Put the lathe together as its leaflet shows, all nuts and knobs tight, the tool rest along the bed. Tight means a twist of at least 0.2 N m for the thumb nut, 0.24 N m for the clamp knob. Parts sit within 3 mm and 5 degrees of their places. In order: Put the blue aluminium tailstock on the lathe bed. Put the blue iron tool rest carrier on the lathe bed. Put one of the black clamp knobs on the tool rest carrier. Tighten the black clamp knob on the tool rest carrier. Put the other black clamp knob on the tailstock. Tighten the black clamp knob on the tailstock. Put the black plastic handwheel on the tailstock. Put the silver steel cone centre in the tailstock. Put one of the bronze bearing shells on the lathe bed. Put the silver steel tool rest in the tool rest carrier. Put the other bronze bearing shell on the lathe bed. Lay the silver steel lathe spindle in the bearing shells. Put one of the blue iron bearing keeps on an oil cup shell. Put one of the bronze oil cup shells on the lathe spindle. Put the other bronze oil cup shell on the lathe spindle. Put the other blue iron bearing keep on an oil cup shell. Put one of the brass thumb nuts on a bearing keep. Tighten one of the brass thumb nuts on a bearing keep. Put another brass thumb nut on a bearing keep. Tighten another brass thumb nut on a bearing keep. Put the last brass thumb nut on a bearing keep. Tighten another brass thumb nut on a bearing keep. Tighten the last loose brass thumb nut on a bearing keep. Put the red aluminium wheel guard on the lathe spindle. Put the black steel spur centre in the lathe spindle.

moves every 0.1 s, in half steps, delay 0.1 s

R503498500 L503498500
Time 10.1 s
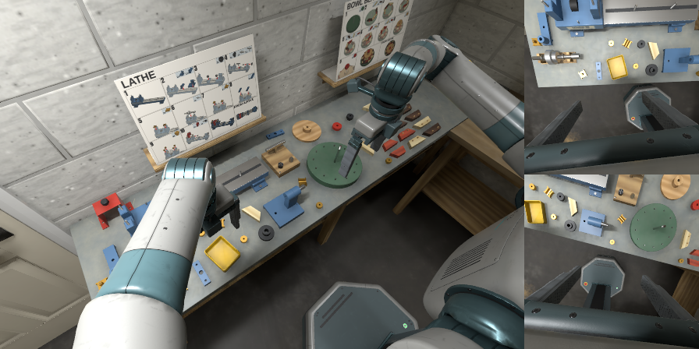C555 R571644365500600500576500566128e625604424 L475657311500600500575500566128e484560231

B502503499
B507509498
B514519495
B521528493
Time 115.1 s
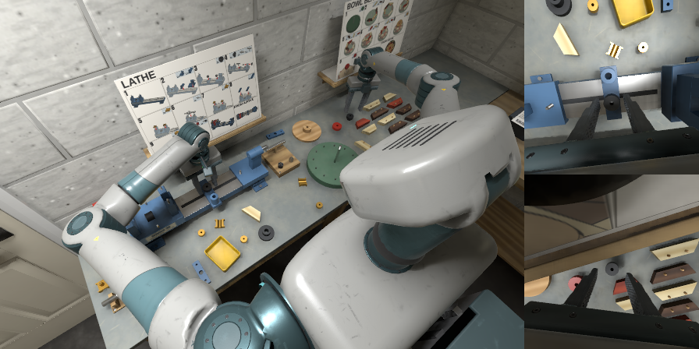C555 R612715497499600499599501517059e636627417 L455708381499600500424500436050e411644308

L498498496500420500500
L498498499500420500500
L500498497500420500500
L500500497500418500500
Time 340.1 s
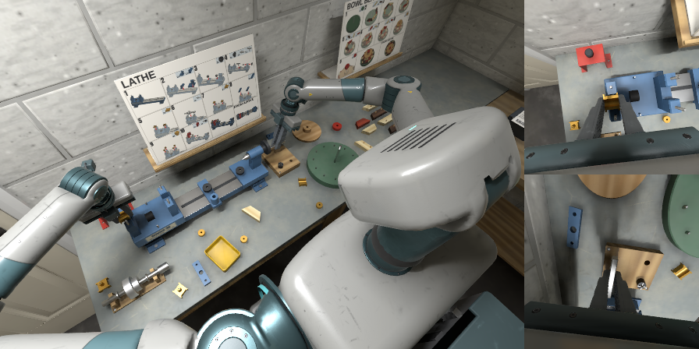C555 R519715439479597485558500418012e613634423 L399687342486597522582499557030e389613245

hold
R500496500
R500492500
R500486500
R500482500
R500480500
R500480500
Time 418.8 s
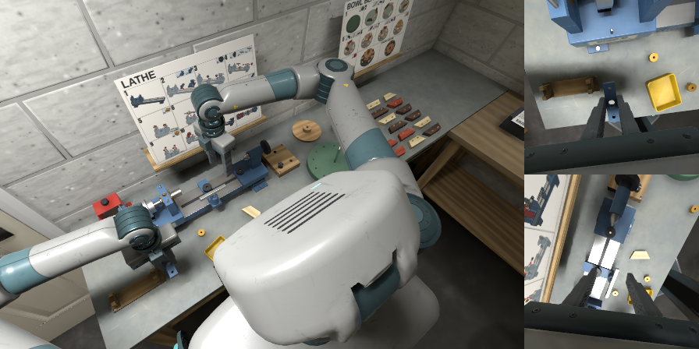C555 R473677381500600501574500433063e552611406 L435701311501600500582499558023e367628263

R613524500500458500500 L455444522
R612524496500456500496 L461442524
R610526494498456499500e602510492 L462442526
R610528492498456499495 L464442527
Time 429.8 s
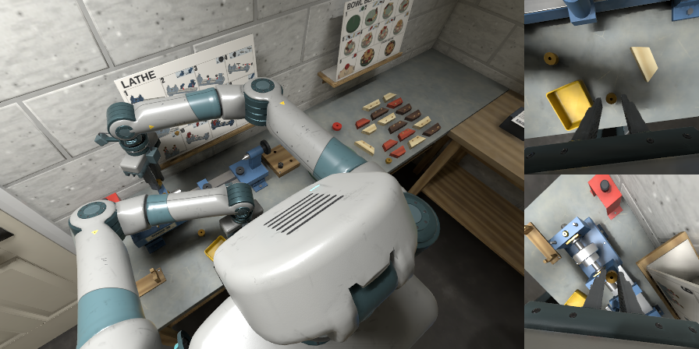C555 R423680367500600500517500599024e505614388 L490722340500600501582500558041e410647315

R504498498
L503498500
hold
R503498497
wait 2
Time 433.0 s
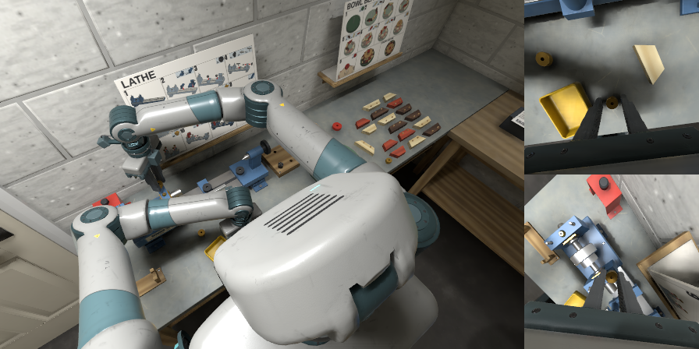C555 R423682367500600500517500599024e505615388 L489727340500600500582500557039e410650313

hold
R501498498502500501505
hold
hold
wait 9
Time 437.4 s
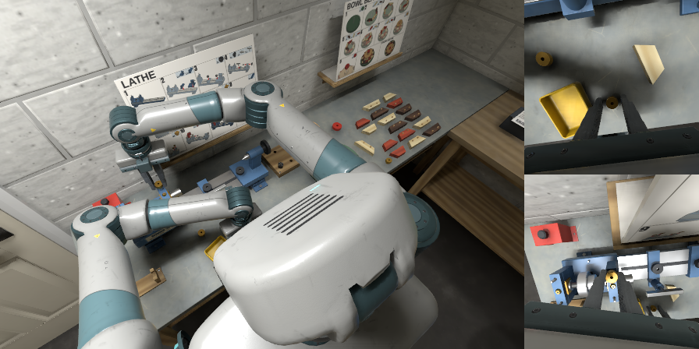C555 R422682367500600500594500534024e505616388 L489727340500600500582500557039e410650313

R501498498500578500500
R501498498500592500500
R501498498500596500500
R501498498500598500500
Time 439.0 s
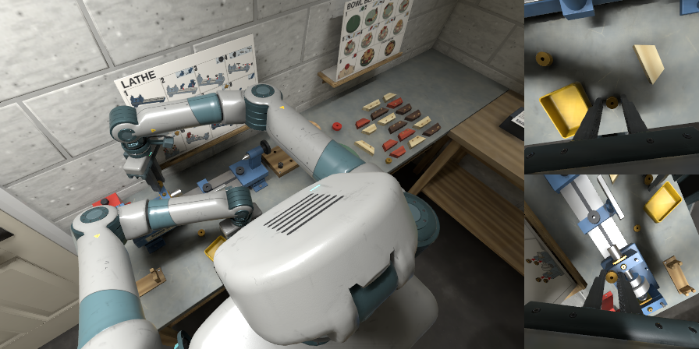C555 R422683368500600500483500401024e505618388 L489727340500600500582500557039e410650313

R503498500502598501500
R503498500502598501500
R503498500500598500500
R503498500500598500500
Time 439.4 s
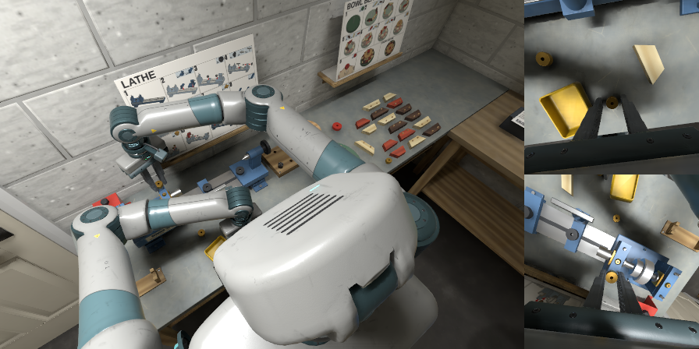C555 R422683368500600500433500426024e505619388 L489727340500600500582500557039e410650313

R503498500500598500500
R503498500500598500500
R503498500500598500500
R503498500500598500500
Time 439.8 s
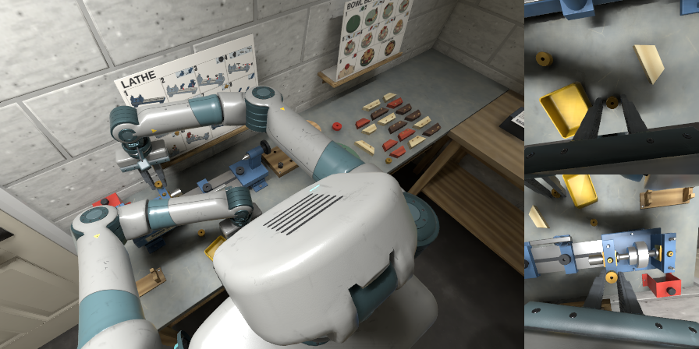C555 R422683368500600500404500472024e505619388 L489727340501600500582500557039e410650313

R503498500500598500500
R503498497500598500500
R503498497500598500505
R503498497500596500500
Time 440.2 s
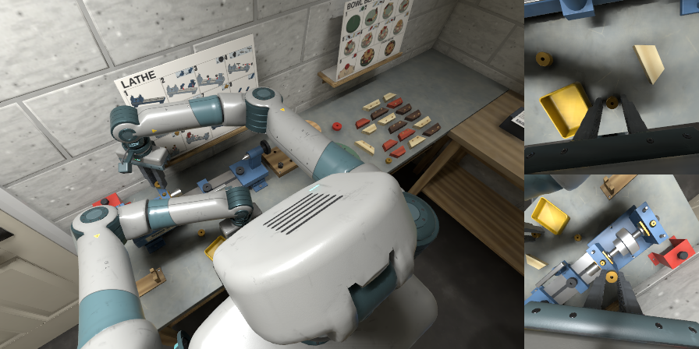C555 R422683368500600500404500528023e505620388 L489727340500600500582500557039e410650313

R503498497500578500500
R503498497500548500500
hold
hold
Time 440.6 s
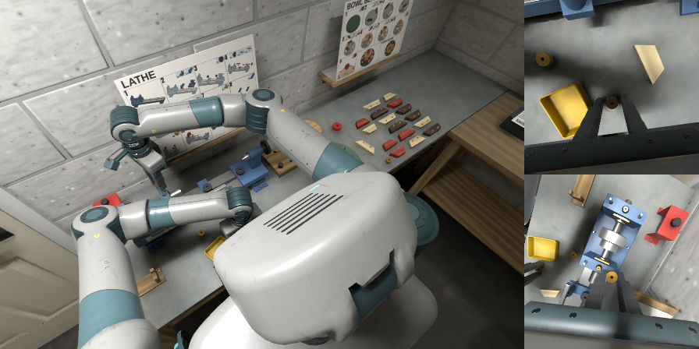C555 R423683368500600500423500564023e505621388 L489727340500600500582500557039e410650313

hold
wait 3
R501498498500500500515
hold
R501498498
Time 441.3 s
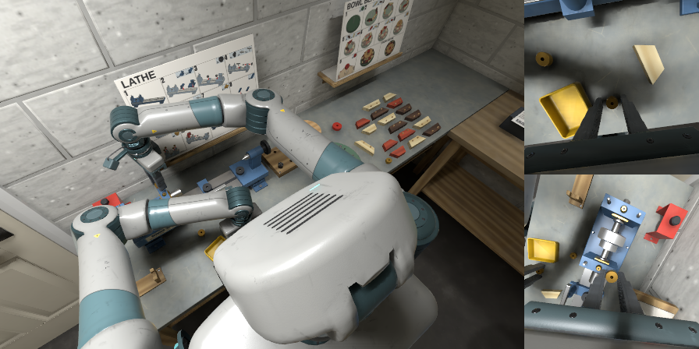C555 R423683368500600500423500564038e505621388 L489727340500600500582500557039e410650313

hold
L500500500
hold
hold
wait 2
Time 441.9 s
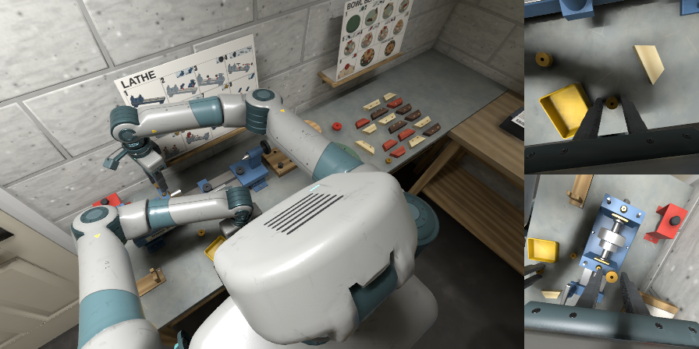C555 R423683368500600500423500564038e505621388 L489727341500600500582500557039e410650313

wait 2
R501498498500494500500
R501498498500472500500
R501498498500446500500
R503498497500428500500
R501498496500422500500
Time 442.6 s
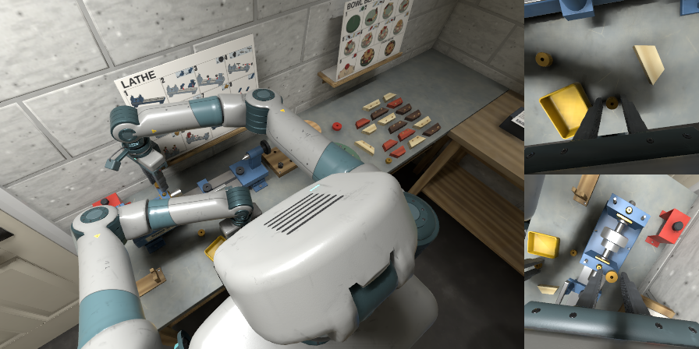C555 R423683368500600500416500554038e505621388 L489727341500600500582500557039e410650313

R501498496500420500500
R500498497502420501500
R501498498502418501500
R501498498500418500500
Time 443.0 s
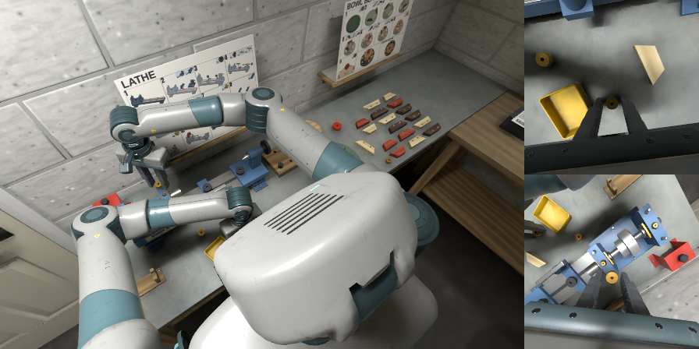C555 R422683368500600500401500512038e505620388 L489727341500600500582500557039e410650313

R501498498500418500500
R501498498500420500500
R501498498500420500500
R501496498500420500500
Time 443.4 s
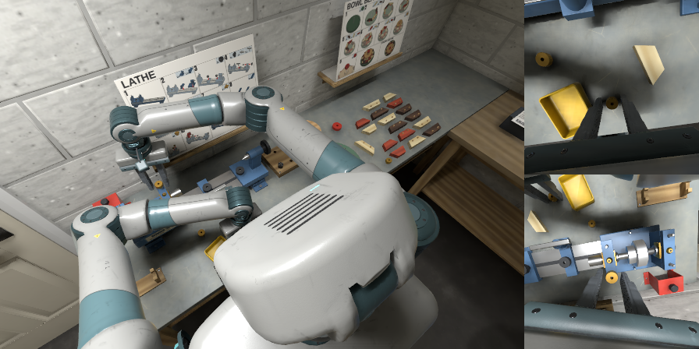C555 R422683368500600500406500466038e505619388 L489727341500600500582500557039e410650313

R501496498500418500500
R501498498500418500500
R501498498500418500500
R501498498500420500500
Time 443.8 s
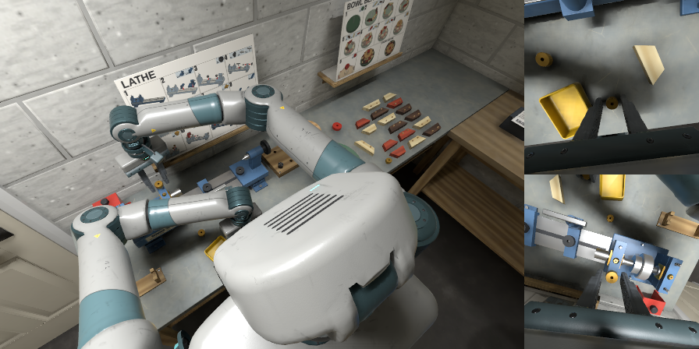C555 R422683368500600500431500427038e505618388 L489727341500600500582500557039e410650313

R500498497500420500500
R501498496500420500500
R503498497500418500500
R503498497500418500500
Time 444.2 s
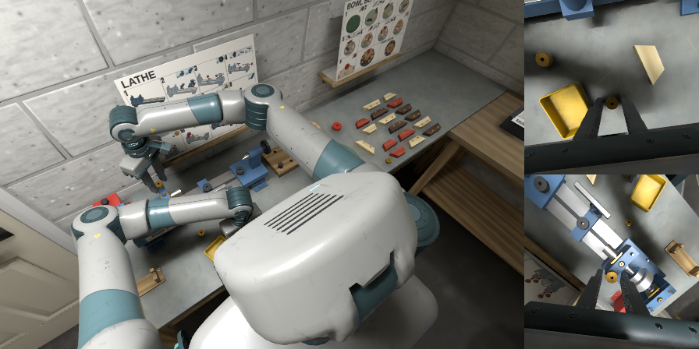C555 R422683368500600500471500404038e505618388 L489727341500600500582500557039e410650313

R501498498500418500500
R501498498500418500500
R501498498500420500500
R501498498500420500500
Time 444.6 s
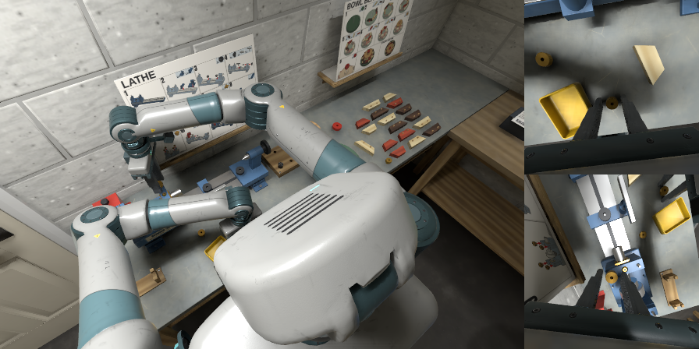C555 R422683368500600500517500402038e505617388 L489727341500600500582500557039e410650313

R501498498500420500500
R501498498500418500500
R501498498500424500500
R501498498500446500500
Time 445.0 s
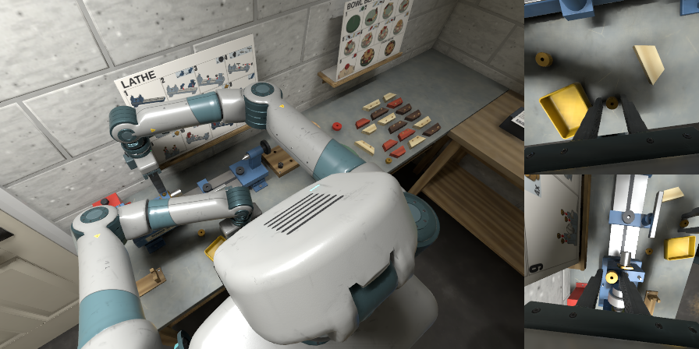C555 R422683368500600500559500420038e505616388 L489727341500600500582500557039e410650313

hold
hold
hold
hold
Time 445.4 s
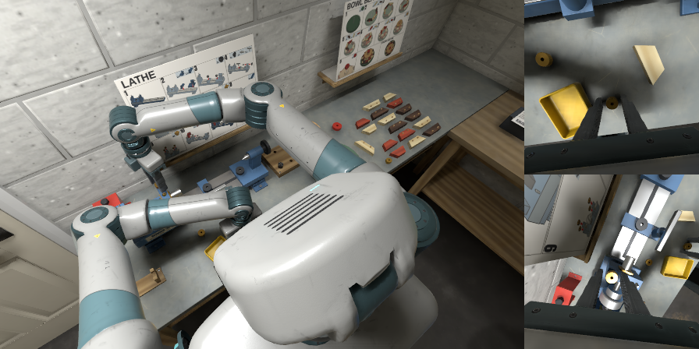C555 R422683368500600500577500436038e505616388 L489727341500600500582500557039e410650313

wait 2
R503498497500500500495
hold
R503498497500500500495
hold
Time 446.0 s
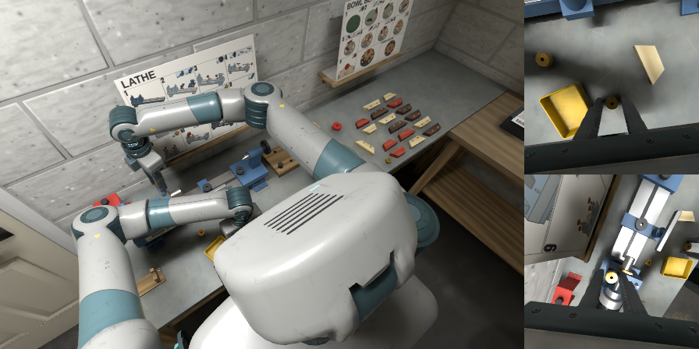C555 R422683367500600500577500436028e505616388 L489727341500600500582500557039e410650313

R501498498500500500495
hold
R501498498500500500495
hold
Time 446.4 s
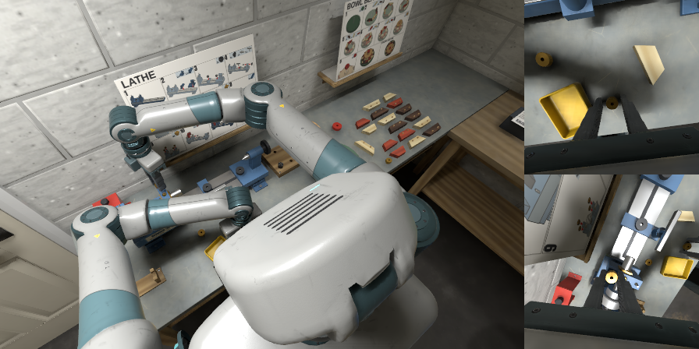C555 R422683367500600500577500436023e505616388 L489727341500600500582500557039e410650313

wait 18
R501498498500508500500
R501498498500536500500
R501498498500568500500
R501498498502592501500
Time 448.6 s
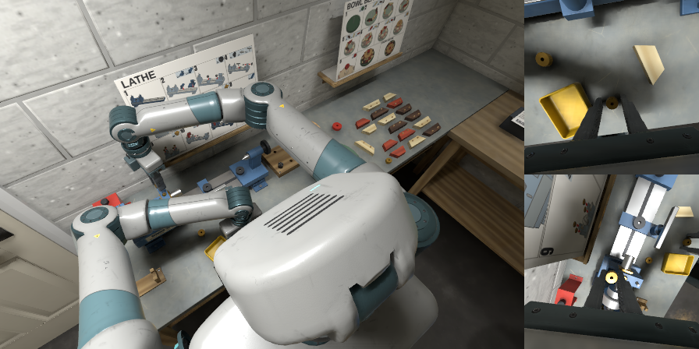C555 R422683367500600500570500428023e505616388 L489727341500600500582500557039e410650313

R501498498502602501500
R501498498500604500500
R503498500500604500500
R503498500500604500500
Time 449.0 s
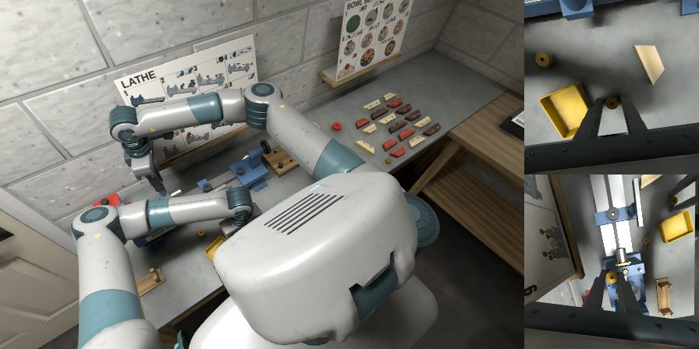C555 R422683367500600500520500402023e505617388 L489727341500600500582500557039e410650313

R501498498500606500500
R501498498500606500500 L501498498
R501498498502606501500
R501498498502604501500
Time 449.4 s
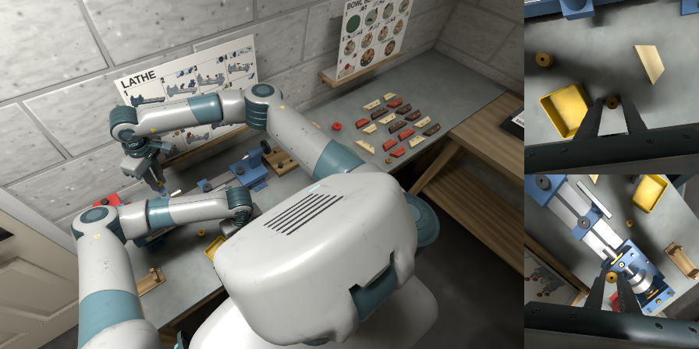C555 R422683368500600500461500408023e505618388 L489727341500600500582500557039e410650313

R501498498500604500500
R501498498500604500500
R501498498500606500500
R501498498500606500500
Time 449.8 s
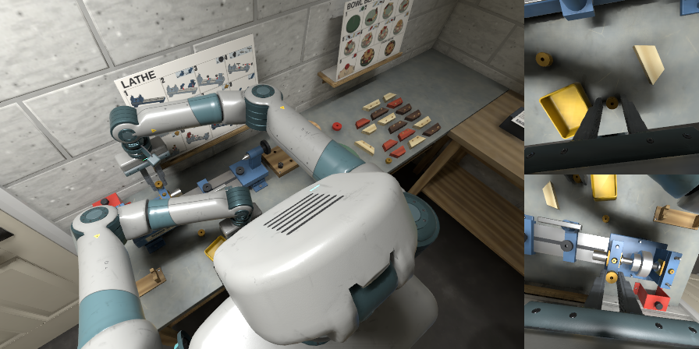C555 R422683368500600500416500445023e505618388 L489727341500600500582500557039e410650313

R501498498500606500500
R501498498500604500500
R501498498500604500500
R501498498500604500500
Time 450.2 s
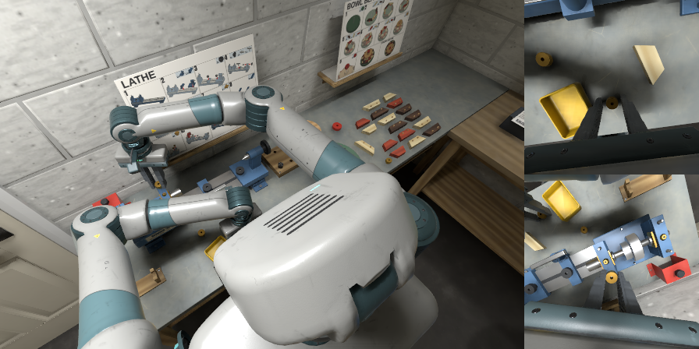C555 R422683368500600500400500502023e505619388 L489727341500600500582500557039e410650313

R501498498500604500500
R501498498500598500500
R501498498500568500500
hold
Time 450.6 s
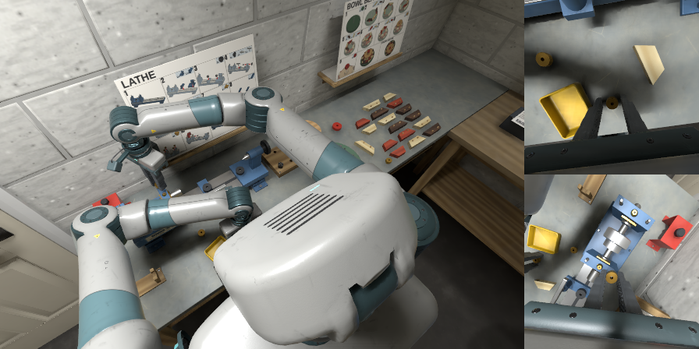C555 R422683368500600500417500556023e505620388 L489727341500600500582500557039e410650313

R501498498500512500500
hold
hold
R501498498500500500515
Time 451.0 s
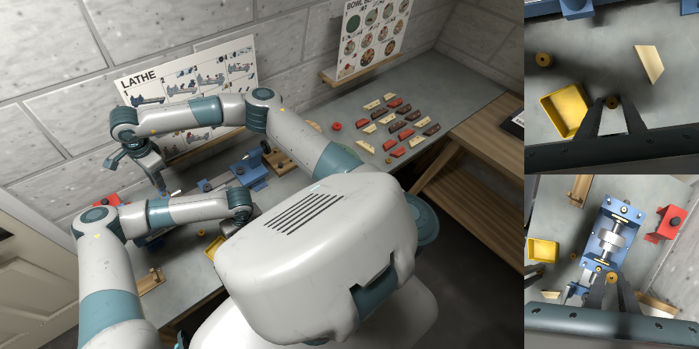C555 R422683368500600500423500564023e505620388 L489727341500600500582500557039e410650313

hold
hold
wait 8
R503498497500494500500
R503498497500472500500
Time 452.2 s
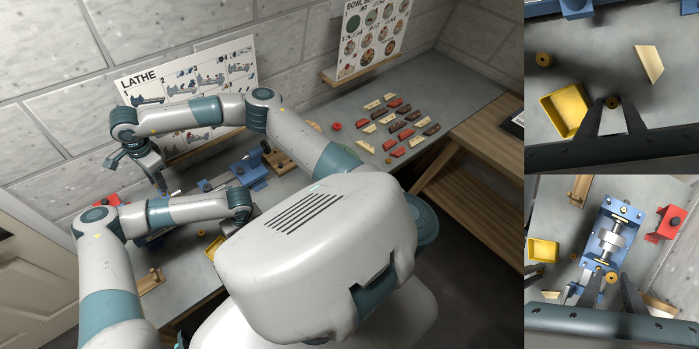C555 R422683368500600500423500564038e505620388 L489727341500600500582500557039e410650313

R501498498500446500500
R501498498500428500500
R501498498500422500500
R503498497500420500500
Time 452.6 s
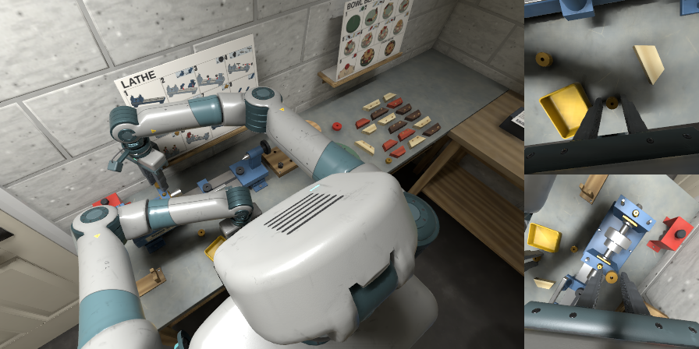C555 R422683368500600500410500544038e505620388 L489727341500600500582500557039e410650313

R503498497500420500500
R501498498500418500500
R501498498502418501500
R501498498502418501500
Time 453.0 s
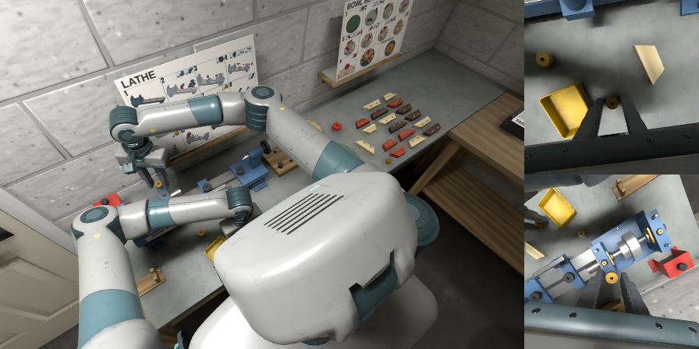C555 R422683367500600500400500500038e505619388 L489727341500600500582500557039e410650313

R501498498500420500500
R501498498500420500500
R501498498500420500500
R501498498500418500500
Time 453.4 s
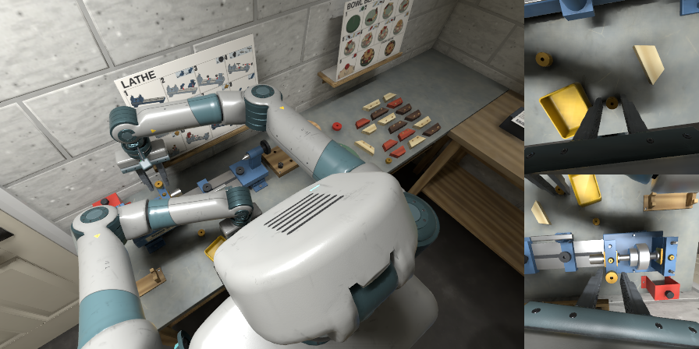C555 R422683368500600500411500455038e505618388 L489727341500600500582500557039e410650313

R501498498500418500500
R501498498500418500500
R501498498500420500500
R501498498500420500500
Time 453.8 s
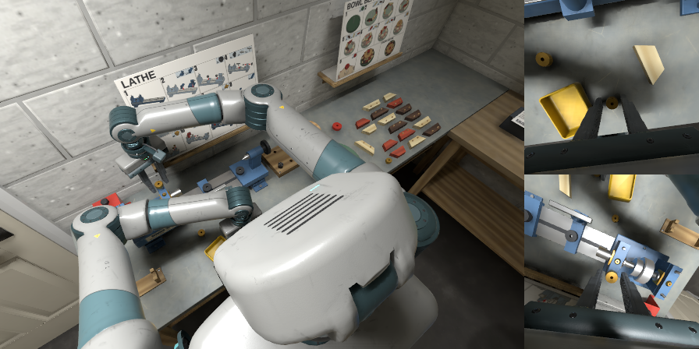C555 R422683368500600500440500420038e505618388 L489727341500600500582500557039e410650313

R501498498500420500500
R501498498500418500500
R503498497500418500500
R503498497500418500500
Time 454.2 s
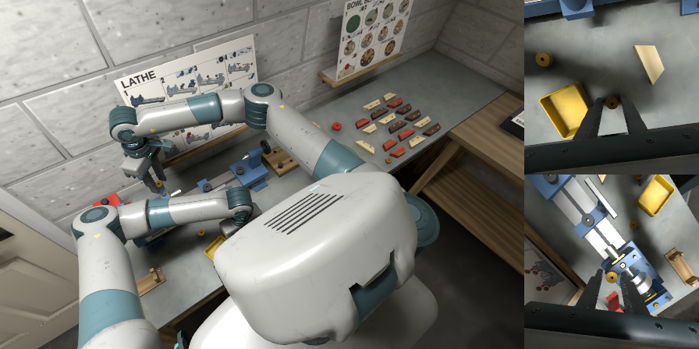C555 R422683368500600500482500402038e505617388 L489727341500600500582500557039e410650313

R503498497500420500500
R501498498500420500500
R501498498500418500500
R501498498500418500500
